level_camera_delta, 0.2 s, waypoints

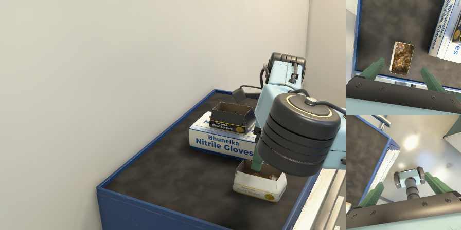R 560 466 1113, 0 100 0, 97 0 25, 110. L 178 523 853, -15 98 9, 51 0 86, 98. Camera 622, -3 43 90, 100 6 0

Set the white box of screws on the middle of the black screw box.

R500500500 L499515496500500500500
